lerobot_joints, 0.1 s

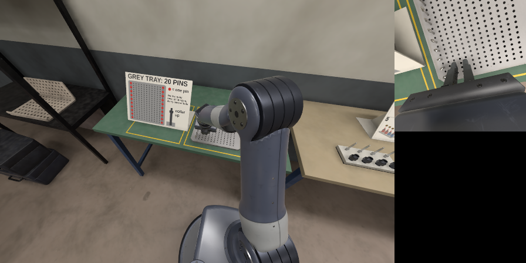R joints -33 38 90 -21 35 48, 518 245 69, 38 0 -92, 1 -100 1, 15. Torso joints 493. Base. Camera 16 173 665, 62 16 -76, 25 -97 0
{"j1.pos": -33.2, "j2.pos": 37.6, "j3.pos": 90.2, "j4.pos": -21.4, "j5.pos": 35.0, "j6.pos": 48.3, "grip.pos": 14, "t1.pos": 493.3, "forward.pos": 0.0, "left.pos": 0.0, "turn_left.pos": 0.0}

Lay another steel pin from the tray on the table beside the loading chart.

{"j1.pos": -39.7, "j2.pos": 38.2, "j3.pos": 91.4, "j4.pos": -31.1, "j5.pos": 33.1, "j6.pos": 62.7, "grip.pos": 14, "t1.pos": 493.2, "forward.pos": 0.0, "left.pos": -0.2, "turn_left.pos": 0.0}
